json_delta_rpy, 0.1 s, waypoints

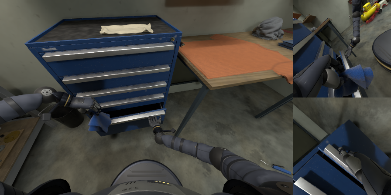R 560 -59 446, 93 21 30, 31 0 -95, 0, tips 64 96 80, 23 82 106, 4 85 111, -14 79 106, -33 99 105. L 426 293 637, 3 -15 -99, -22 96 -15, 8, tips 16 -36 124, 22 -59 126, 4 -59 125, -13 -52 122, -28 -53 109. Base. Head 0 49. Camera 129 0 1119, 66 0 -75, 0 -100 0

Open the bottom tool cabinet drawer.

{"right": {"position": {"x": -40.3, "y": -7.6, "z": -0.4}, "rotation": {"roll": -0.8, "pitch": 0.2, "yaw": 0.2}, "thumb": {"thumb_x": -0.4, "thumb_y": 0.8, "thumb_z": -0.8}, "index": {"index_x": 0.1, "index_y": -0.6, "index_z": -0.4}, "middle": {"middle_x": 0.0, "middle_y": 0.3, "middle_z": 0.6}, "ring": {"ring_x": 0.1, "ring_y": 0.6, "ring_z": 0.6}, "little": {"little_x": 1.1, "little_y": -1.4, "little_z": 0.7}}, "left": {"position": {"x": 0.1, "y": -0.2, "z": 1.0}, "grip": 0.01, "thumb": {"thumb_x": 1.0, "thumb_y": -21.4, "thumb_z": -8.2}, "index": {"index_x": -1.1, "index_y": 12.9, "index_z": -4.9}, "middle": {"middle_x": 0.5, "middle_y": 5.5, "middle_z": -2.5}, "ring": {"ring_x": 0.2, "ring_y": 0.0, "ring_z": 0.1}, "little": {"little_x": 0.1, "little_y": -0.9, "little_z": 0.0}}, "head": {"pan": 0.0, "tilt": -0.7}}
